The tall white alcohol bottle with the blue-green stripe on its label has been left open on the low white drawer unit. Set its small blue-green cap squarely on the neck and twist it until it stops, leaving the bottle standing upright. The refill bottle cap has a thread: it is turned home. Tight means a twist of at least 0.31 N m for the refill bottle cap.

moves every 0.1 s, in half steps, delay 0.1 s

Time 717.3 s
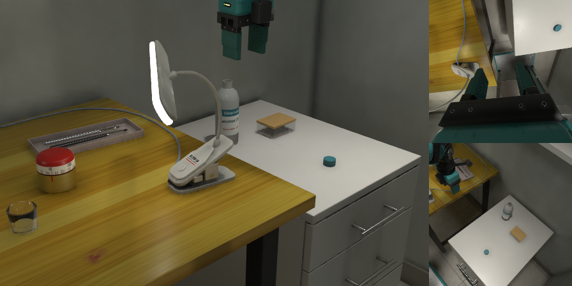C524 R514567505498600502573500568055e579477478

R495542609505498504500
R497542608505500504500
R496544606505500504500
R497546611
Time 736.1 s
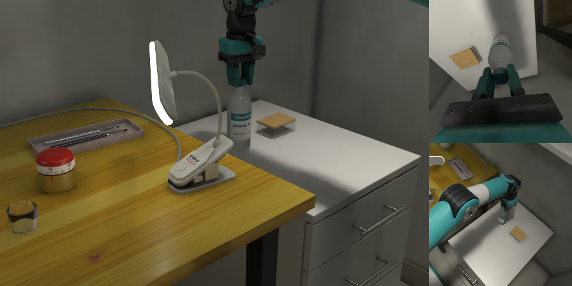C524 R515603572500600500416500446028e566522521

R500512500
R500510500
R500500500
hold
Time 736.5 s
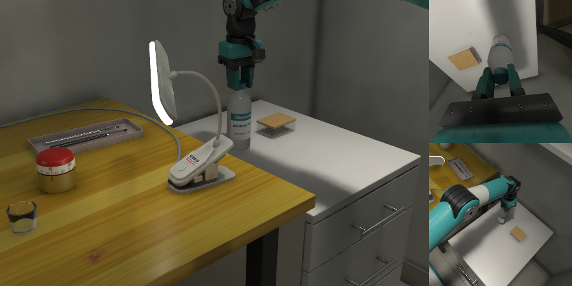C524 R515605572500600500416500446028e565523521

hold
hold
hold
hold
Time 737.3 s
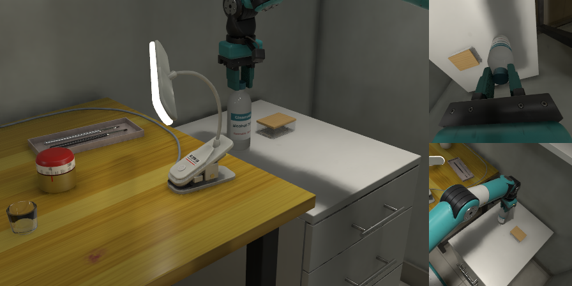C524 R515605572500600500414500448028e565523521

R503524498500540500500
R503524498500568500500
R503526498499594498500
R503526498499610498500
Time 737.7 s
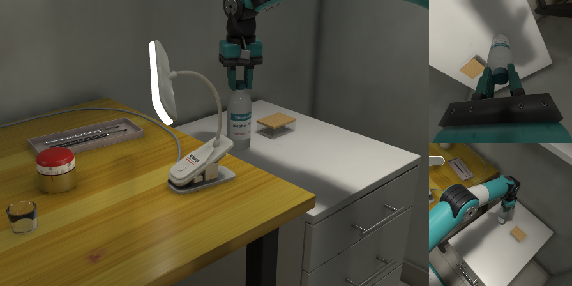C524 R515605572500600500401500486028e565523521

R503526498500614500500
R503526498500612500500
R503526498499610498500
R503526498499612498500
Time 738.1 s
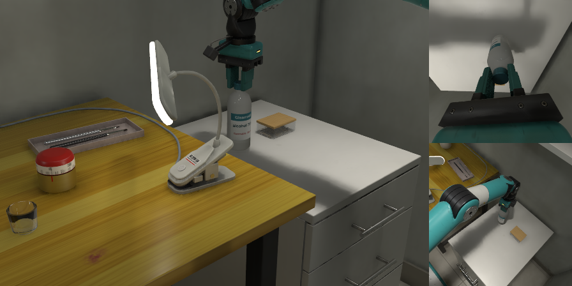C524 R515605572499600501423499564028e565523521

R503526498499612498500
R503526498499612498500
R504526500499610498500
R504526500500612500500
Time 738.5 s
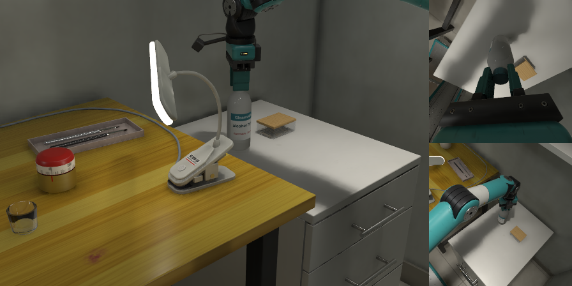C524 R515606572500600500496500600028e565524521

R505526497500610500500
R505526497499612498500
R503526498499610498500
R505526497499612498500
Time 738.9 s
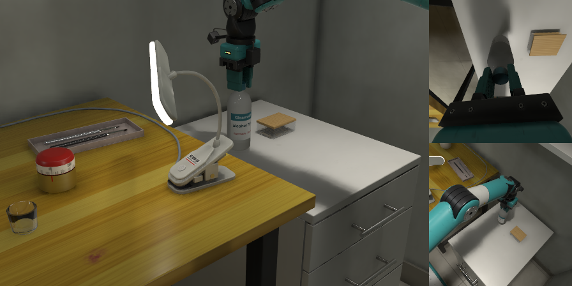C524 R515606572499600501571500570028e565523521

R505526497499610498500
R505526497499612498500
R505526497499612498500
R505524497499610498500
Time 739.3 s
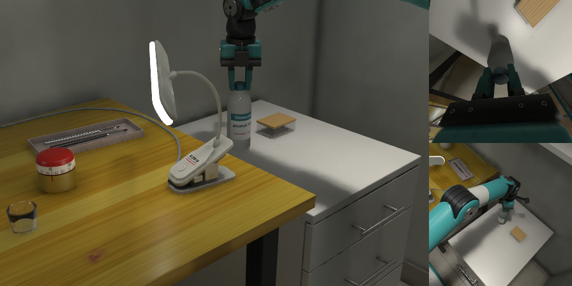C524 R515606572500600501600500494028e565524522

R505524497499610498500
R503522498499610498500
R503520498499612498500
R502520496500612500500
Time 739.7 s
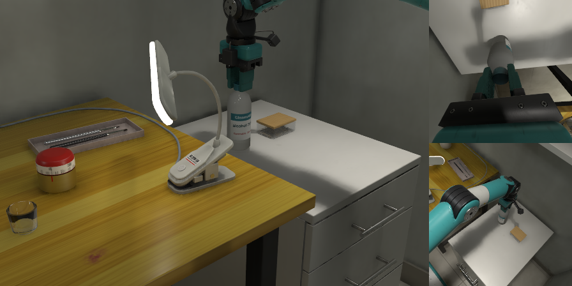C524 R515606572500600500563500422028e565524522

R502518496500610500500
R503516498499612498500
R502514499499606498500
R502508499500580500500
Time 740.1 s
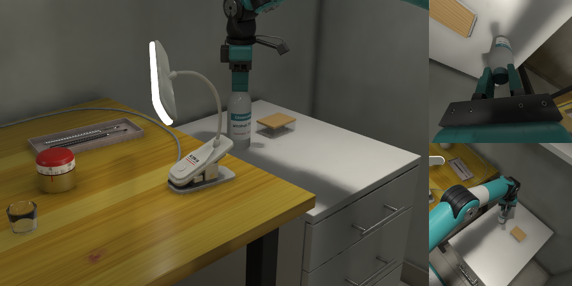C524 R515606572500600500485500401028e565524522

R502502499500552500514
R500500500500526500508
hold
R500498500500502500500
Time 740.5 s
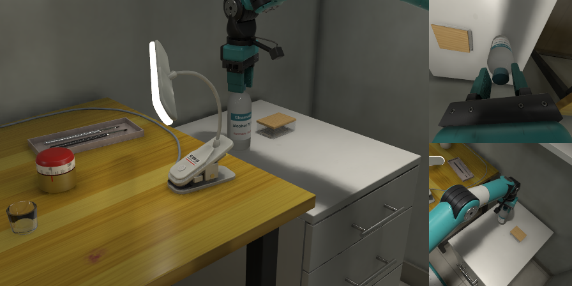C524 R516606572500600500454500411036e565523522

R500496500500498500500
R498482501500484500500
R498470501500464500500
R500478500500432500500
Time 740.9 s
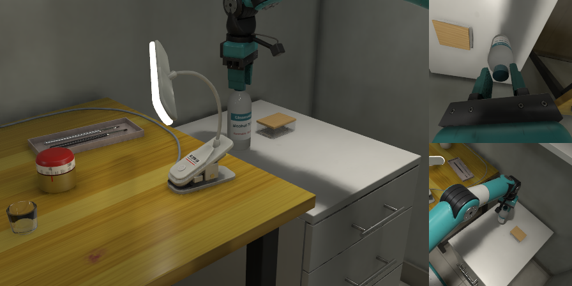C524 R515603572500600500462500408036e566523521

R500496500500412500500
R500500500500438500500
hold
hold
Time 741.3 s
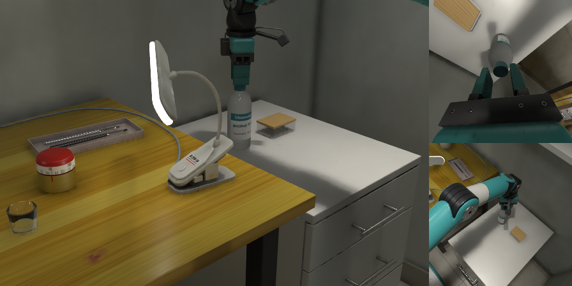C524 R515602572500600500508500400036e566521521

R500500500500500500480
hold
hold
hold
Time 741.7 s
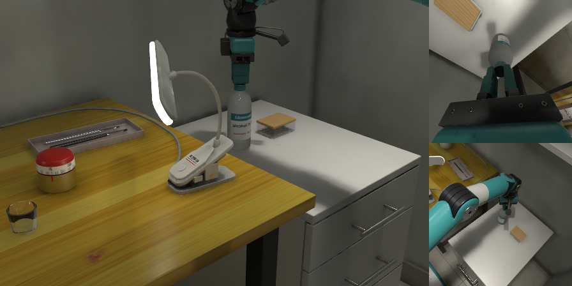C524 R515601572500600500509500400016e566521521

R500504500
R502514499499500498500
R503524498
R502532496499500498500
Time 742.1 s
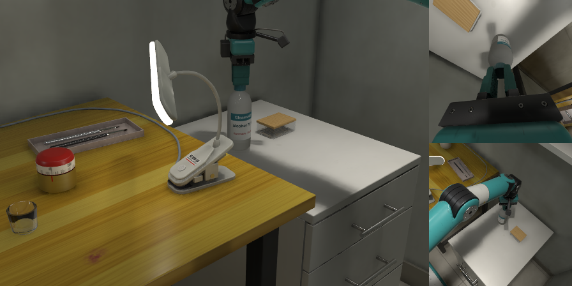C524 R515603572500600500508500400016e566522521

R504544495496500498500
R506546494
hold
hold
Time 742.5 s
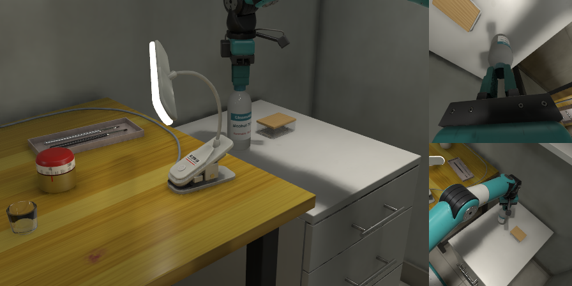C524 R515603572500600500508500400016e566522521

R506550494497516495500
R506552494497532495500
R507556493497538495500
R506558491497538495500
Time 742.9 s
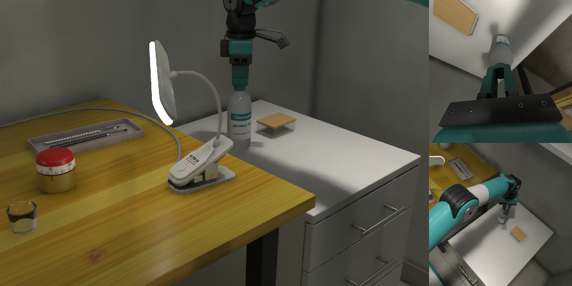C524 R515603572500600500493500400016e566523521

R506560491495538496500
R507560493495538496500
R507560493497534495500
R507560493497530495500
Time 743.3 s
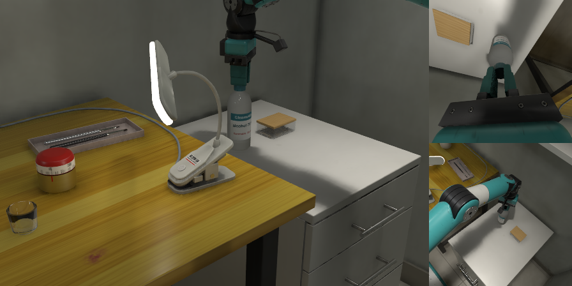C524 R515603572500600500467500406016e566523521

R507560493495518496500
hold
hold
R506544494498502497500
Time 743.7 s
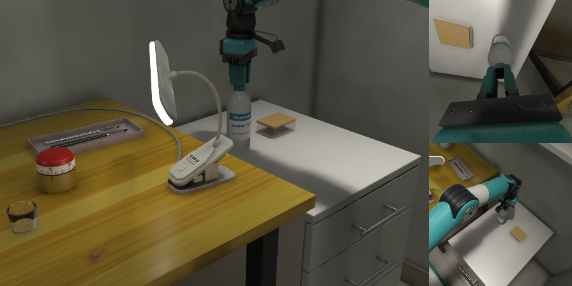C524 R515603572500600500458500409016e566523521

R504528495
R503514498499500498500
R502502499500500500500
R500478500
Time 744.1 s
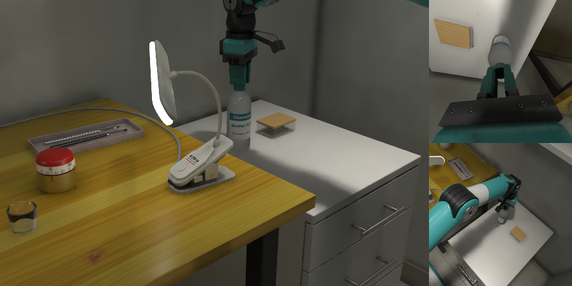C524 R515603572500600500459500409016e566522521

R502454499500502500540
R507440493500500500540
R515442486500500500540
R521448480500500500530
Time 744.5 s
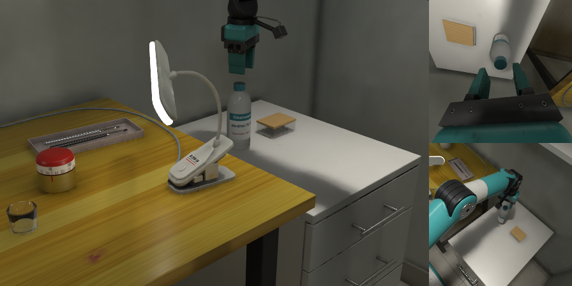C524 R516593571500600500459500409055e567516520

R525460475
R523472476
R517484482
R510494489
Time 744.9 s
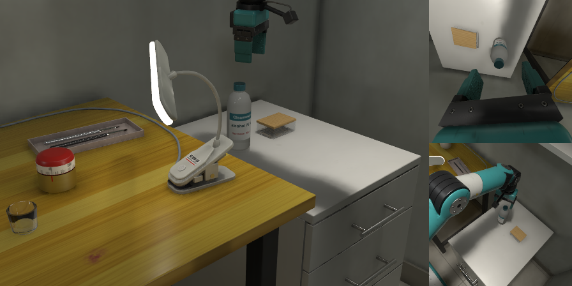C524 R521585566500600500459500409075e571504515

hold
hold
hold
hold
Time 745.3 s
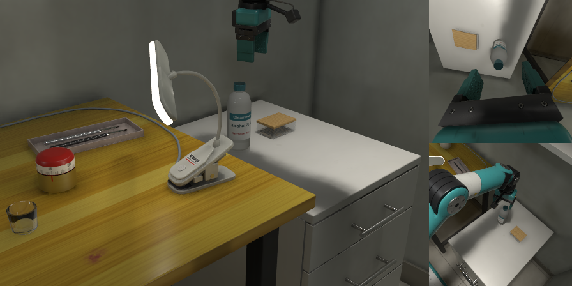C524 R522584565500600500459500409075e572502515

hold
hold
hold
hold
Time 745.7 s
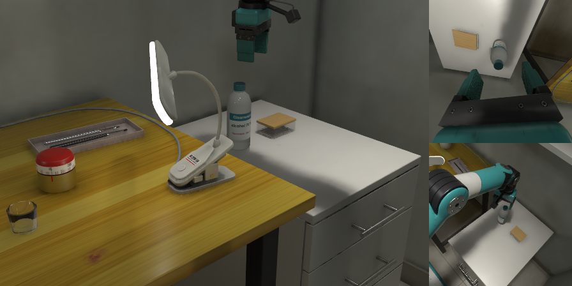C524 R522584565500600500459500409075e572502515

hold
hold
hold
hold
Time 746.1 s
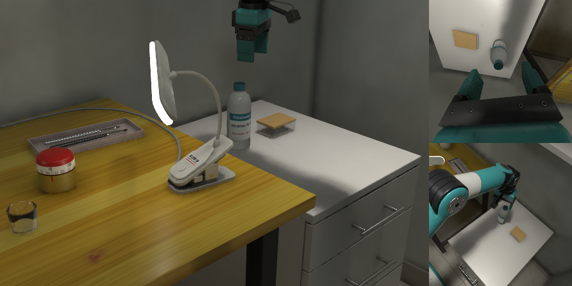C524 R522584565500600500459500409075e572502515

hold
hold
hold
hold
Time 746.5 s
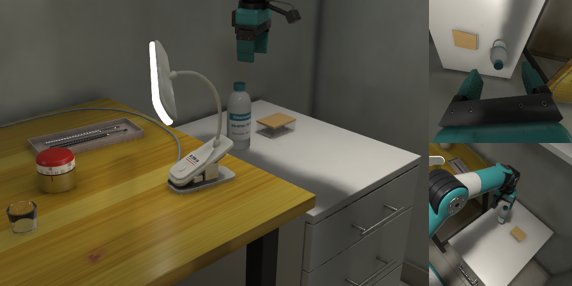C524 R522584565500600500459500409075e572502515

done
